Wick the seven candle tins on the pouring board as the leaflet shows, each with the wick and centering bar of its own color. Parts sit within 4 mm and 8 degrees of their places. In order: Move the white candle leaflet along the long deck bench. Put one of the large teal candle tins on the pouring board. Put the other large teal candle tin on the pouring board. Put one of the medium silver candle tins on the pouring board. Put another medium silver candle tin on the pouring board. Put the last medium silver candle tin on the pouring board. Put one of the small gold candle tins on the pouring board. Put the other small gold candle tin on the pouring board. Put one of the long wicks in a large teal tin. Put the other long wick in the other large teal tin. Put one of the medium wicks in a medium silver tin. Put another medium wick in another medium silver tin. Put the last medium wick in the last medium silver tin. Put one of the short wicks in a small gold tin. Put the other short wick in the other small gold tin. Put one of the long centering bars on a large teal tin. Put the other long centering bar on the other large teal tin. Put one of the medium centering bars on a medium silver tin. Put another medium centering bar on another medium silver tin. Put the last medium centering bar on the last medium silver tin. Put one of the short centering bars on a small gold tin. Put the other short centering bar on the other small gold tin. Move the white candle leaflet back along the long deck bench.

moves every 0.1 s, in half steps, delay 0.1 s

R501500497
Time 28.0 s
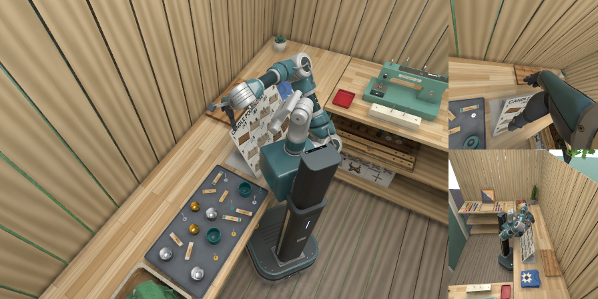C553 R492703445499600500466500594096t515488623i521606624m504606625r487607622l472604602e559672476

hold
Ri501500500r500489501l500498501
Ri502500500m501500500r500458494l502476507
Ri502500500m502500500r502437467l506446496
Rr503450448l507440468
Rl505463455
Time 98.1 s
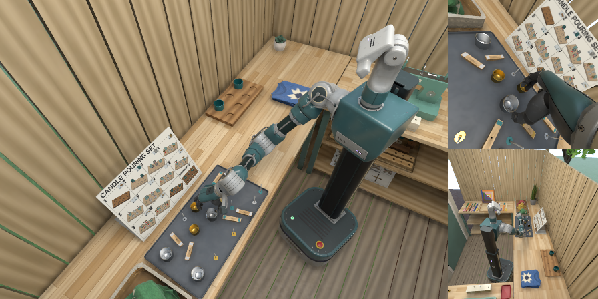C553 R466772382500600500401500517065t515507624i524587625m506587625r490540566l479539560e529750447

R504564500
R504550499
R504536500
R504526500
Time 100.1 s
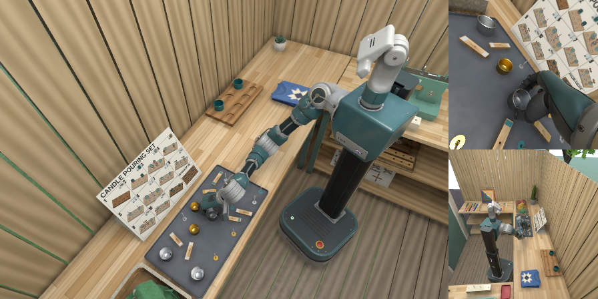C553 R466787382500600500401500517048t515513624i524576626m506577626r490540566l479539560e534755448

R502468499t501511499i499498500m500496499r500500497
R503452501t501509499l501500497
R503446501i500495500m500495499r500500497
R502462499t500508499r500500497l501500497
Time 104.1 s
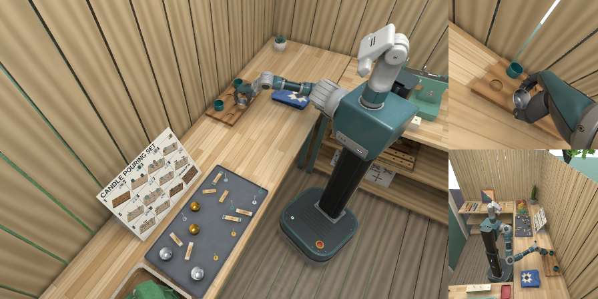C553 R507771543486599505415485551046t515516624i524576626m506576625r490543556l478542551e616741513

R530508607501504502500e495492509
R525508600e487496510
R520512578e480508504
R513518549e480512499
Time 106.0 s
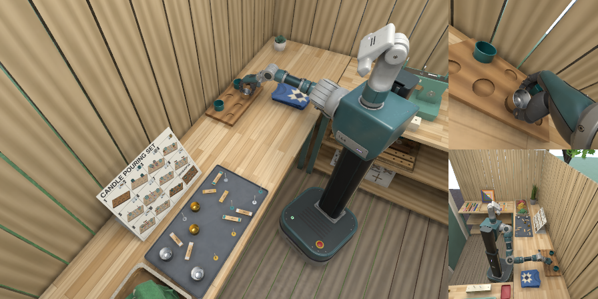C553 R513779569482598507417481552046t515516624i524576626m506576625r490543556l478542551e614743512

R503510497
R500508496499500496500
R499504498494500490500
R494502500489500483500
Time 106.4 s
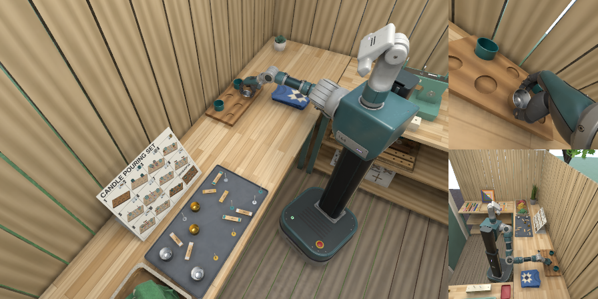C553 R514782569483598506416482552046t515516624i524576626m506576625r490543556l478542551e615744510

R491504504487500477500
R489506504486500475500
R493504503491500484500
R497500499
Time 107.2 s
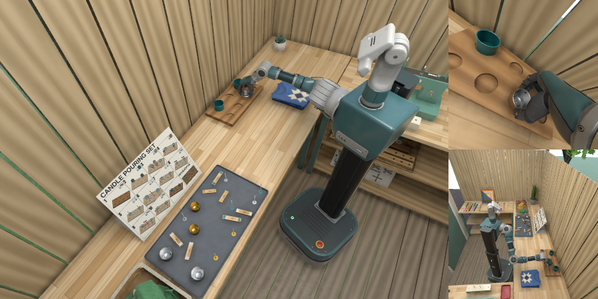C553 R513783570499600496415501553046t515516624i524576626m506576625r490543556l478542551e607739518

Rt501504500i500498500m500498500
Rt500499500i500499500m500499500
Ri500501500m500501500
Rt500499500i500502500m500502500
Rt500499500i500503500m500503500
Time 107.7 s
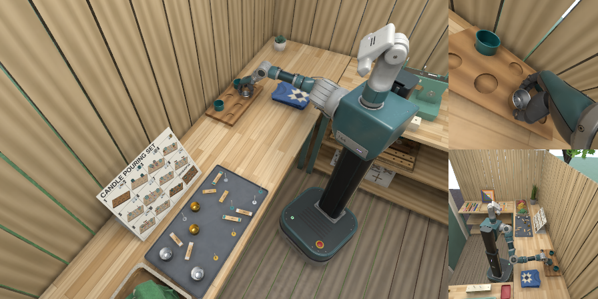C553 R513783570499600496415501553048t515514624i524577626m506577626r490543556l478542551e607739518

Rt500497500i500503500m500503500
Rt500494500i500508500m500507500r500498504l501498502
Rt500496500l500499503
Ri500504500r500498507l501498506
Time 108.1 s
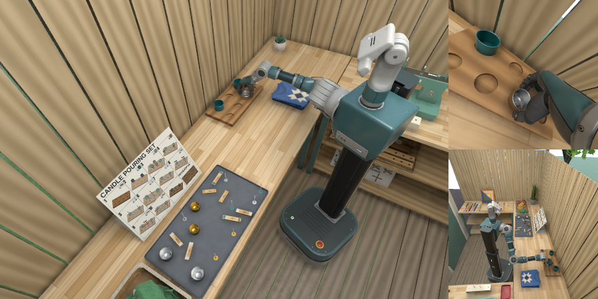C553 R513783570499600496415501553059t515510624i524583626m506583626r490542558l478541552e607739518

Rt500499500r500500504l500499504
R500490494r500500504
R496472491l500500502
R489460472t500498500i499501500m500502500r500500502
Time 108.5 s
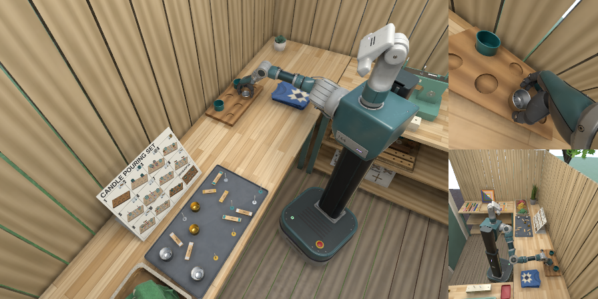C553 R513782569499600496415501553062t515508624i524585626m506585626r490541563l478540557e607739518

R476462441l501500502
R466474410t500499500m500501500r500499501
R458486396500498500500r500499501
R456494390500496500500
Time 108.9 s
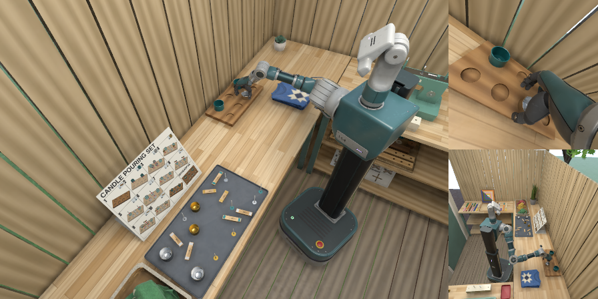C553 R508775557499600496415501553065t515507624i523586626m506587626r490541565l479540559e608739518

R456496390500496500500r500500501
R457494388500494500500
R457494388
R458494390499494498500
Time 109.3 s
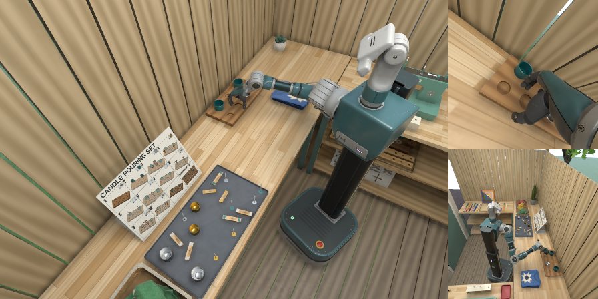C553 R499774535499600497413500550065t515507624i523586626m506587626r490540566l479540559e604744515

R456494390499494498500
R456494390500494500500
R458496390500494500500
R458494390500494500500e436514491
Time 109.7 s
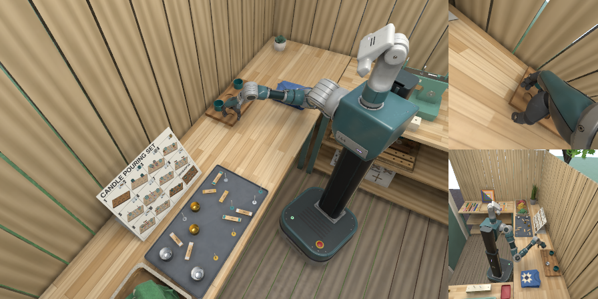C553 R491774513499600497412501547065t515507624i523586626m506587626r490540566l479540559e595748513

R458494390500494500500e432510491
R458494390e426510487
R458496390500494500500
R458494390500494500500
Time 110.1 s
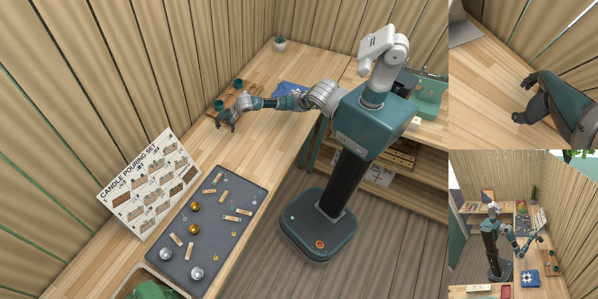C553 R482773491499600497410501544065t515507624i523586626m506587626r490540566l479540559e581751511

R458494390502494499500
R460494389500494500500
R460494389500494500500
R460494389500494500500
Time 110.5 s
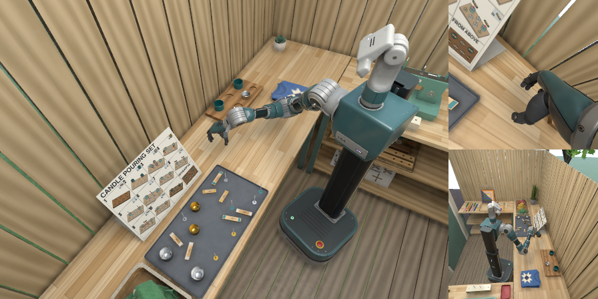C553 R474772469500600498409500541065t515507624i523586626m506587626r490540566l479540559e564753504

R460494389500494500500
R460494389500494500500
R461492391500494500500
R463492390e435496425
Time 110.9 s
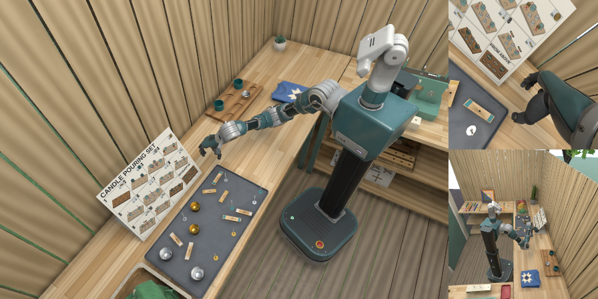C553 R465771447500600499407501537065t515507624i523586626m506587626r490540566l479540559e548754491

R463494390499494503500
R463494390501494502500
R463494390500494500500
R463492390500494500500
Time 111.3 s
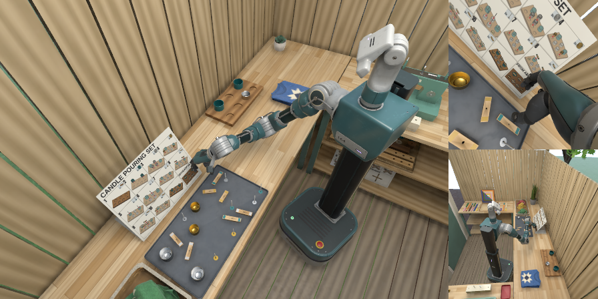C553 R457770425500600500406500534065t515507624i523586626m506587626r490540566l479540559e536753474

R461492391499494503500
R463492392499494503500
R463492392
R463492392501496502500
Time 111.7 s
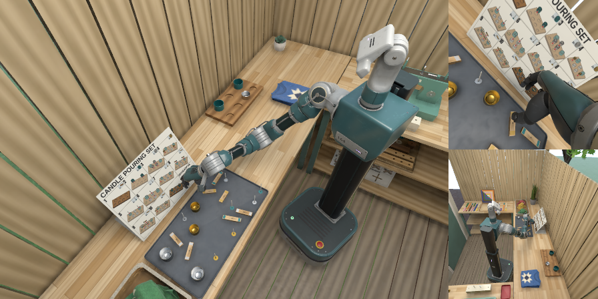C553 R448769403500600500405500531065t515507624i523586626m506587626r490540566l479540559e528750455

R463492390
R465494396
R467494406
R474494424
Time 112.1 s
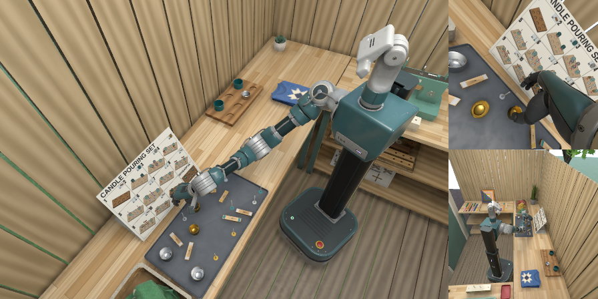C553 R440768382500600501404500530065t515507624i523586626m506587626r490540566l479540559e522741434

R483496447
R493498471
R497498488
hold
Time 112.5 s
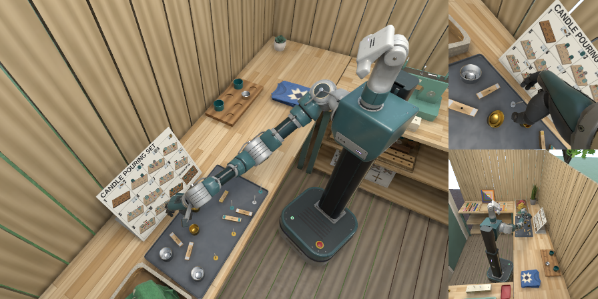C553 R436768372500600500405500530065t515507624i523586626m506587626r490540566l479540559e520732423

hold
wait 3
R506498504
hold
hold
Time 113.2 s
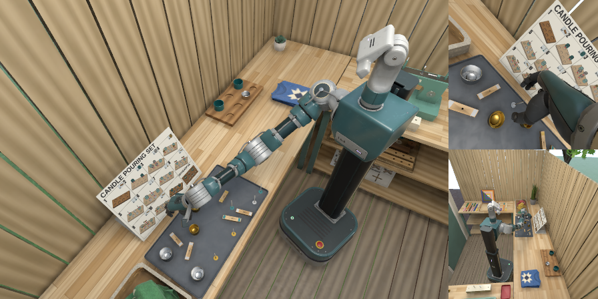C553 R436768372500600500405500530065t515507624i523586626m506587626r490540566l479540559e520732423

hold
B502501500
B508504500
B519509500
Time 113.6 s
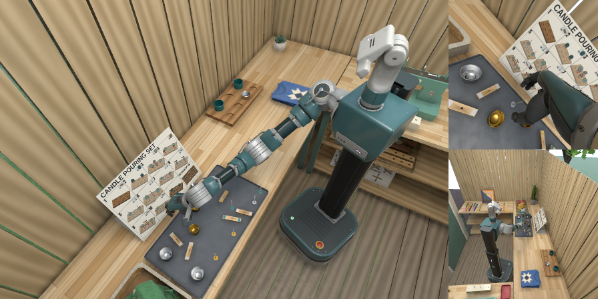C553 R436768372500600500405500530065t515507624i523586626m506587626r490540566l479540559e520733423

B530514500
B539518501
B544521501
B546521501
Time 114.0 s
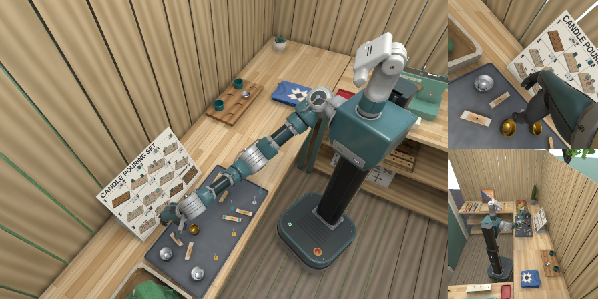C553 R430768359500600500404500530065t515507624i523586626m506587626r490540566l479540559e515732412

B543520501
B537517501
B528514501
B518508500
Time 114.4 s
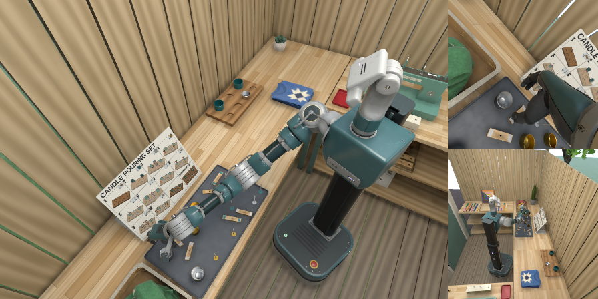C553 R421768342500600500404500529065t515507624i523586626m506587626r490540566l479540559e507733395

hold
hold
hold
hold
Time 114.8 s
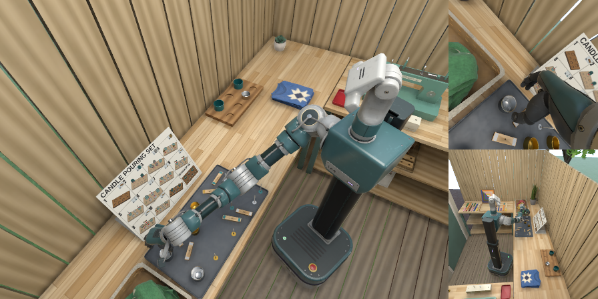C553 R420768340500600500404500529065t515507624i523586626m506587626r490540566l479540559e504733391

hold
hold
hold
hold
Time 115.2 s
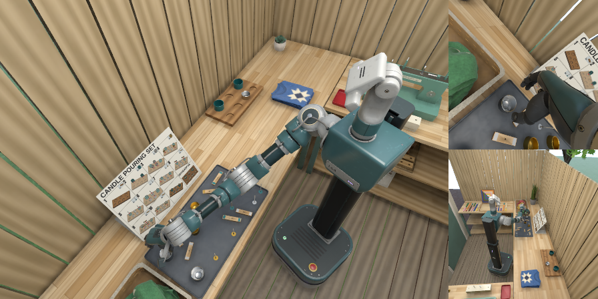C553 R420768340500600500404500529065t515507624i523586626m506587626r490540566l479540559e504732391

hold
hold
R504516500
R504536500
R504560500
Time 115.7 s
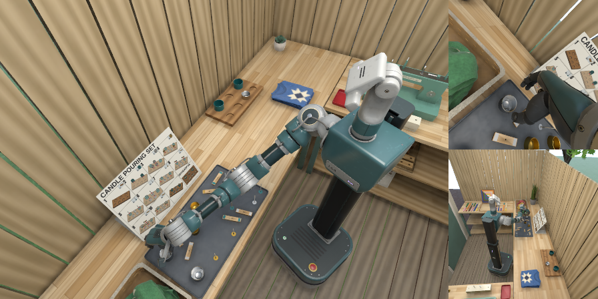C553 R420770340500600500404500529065t515507624i523586626m506587626r490540566l479540559e504733391

R502566499
R502562499
R504548499
R504534500
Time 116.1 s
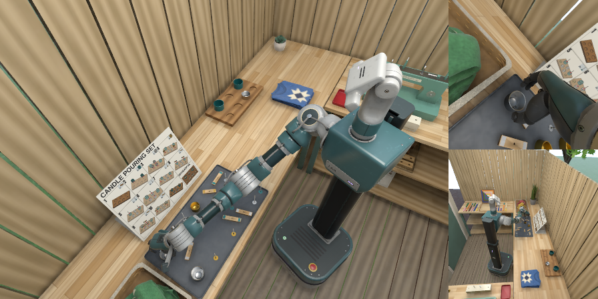C553 R420782340500600500404500529065t515507624i523586626m506587626r490540566l479540559e506735390

R504524500
R503512501
hold
hold
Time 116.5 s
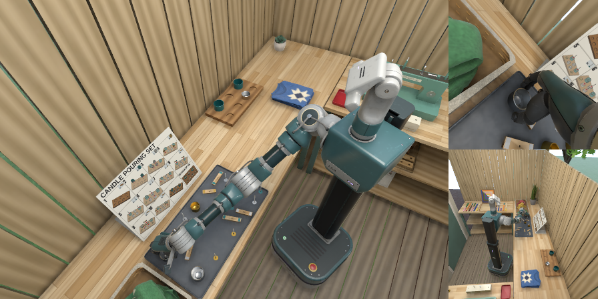C553 R420787340500600500404500529065t515507624i523586626m506587626r490540566l479540559e507736389

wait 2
Rt500503500m500497500
Rt500505500i500497500m500495500
Rt500505500m500495499
Rt500505500m500495499
Rt500504500i500497499m500495500
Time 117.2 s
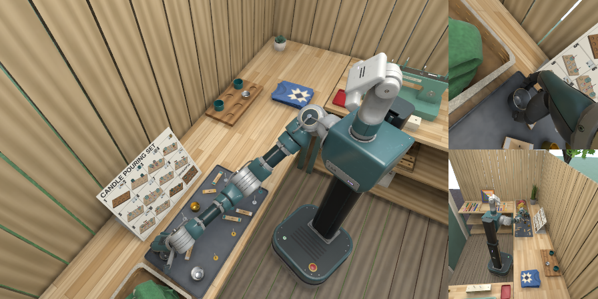C553 R420787340500600500404500529057t515511624i523584626m506582625r490540566l479540559e507736389

Rt500504500i500497499m500496500
Rt500504500i501496500m500496501
Rt500504500i501495500m500495500
R504496500t500499500i500495500m500501500
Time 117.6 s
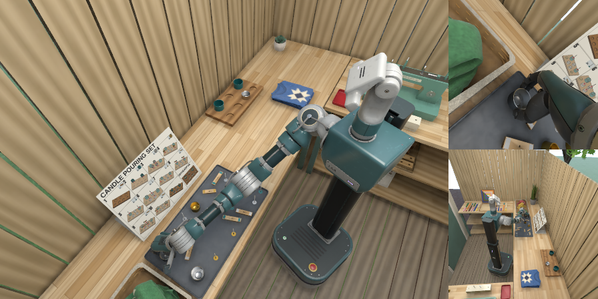C553 R420787340500600500404500529049t515515624i523580625m506578625r490540566l479540559e507736389

R504482500i500495500m500501500
R503466501t500501500i499500500m500499500
R503450501t500507499i500499500m500496499r500500499
R503446501t501511499i500498500m500494499r500500497l500500498
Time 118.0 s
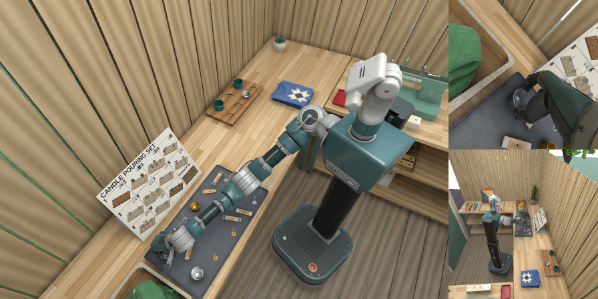C553 R420784340500600500404500529049t515513624i524576625m506578626r490540566l479540559e507736390

R504462499t500510499i500496500
Ri499495499r500500497l501500497
Rm500494499r500500497
R503498501r500500497l501501498
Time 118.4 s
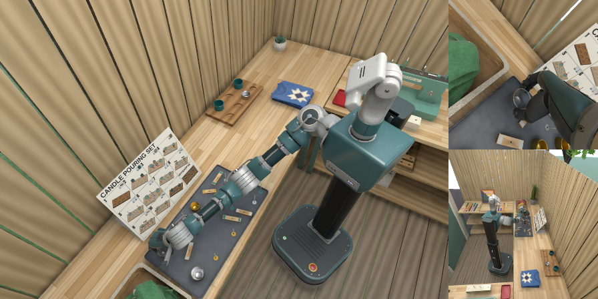C553 R420777340500600500404500529046t515516624i524576626m506577626r490540563l479540557e506735390

Ri500496500r500500497l500500498
R503486503
R504464505m500495499r500501497l500500498
R508438520
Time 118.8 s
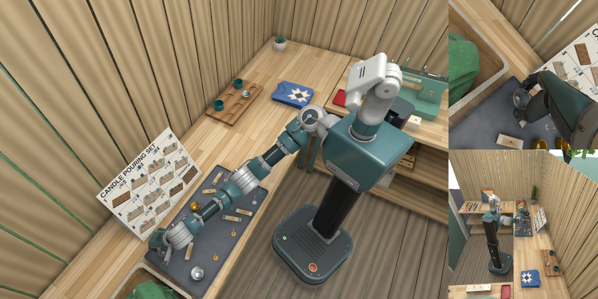C553 R420776340500600500404500529046t515516624i524576626m506576626r490540560l479540554e506735390

R515418544
R522420571r500501498l500501498
R527436590e491524576
R531458606
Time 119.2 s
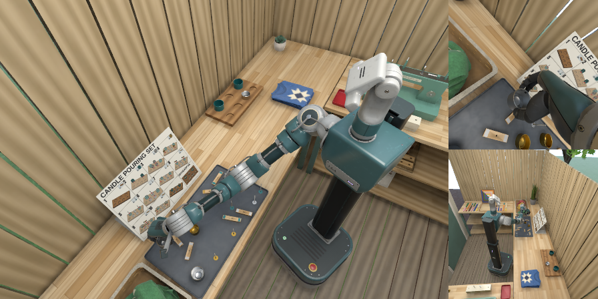C553 R423762348499600500404499529046t515516624i524576626m506576626r490541557l479540552e505737397

R533472612502502499500r499501499l500501499
R536484613502504499500
R536494613502504499500
R535500615503504501500
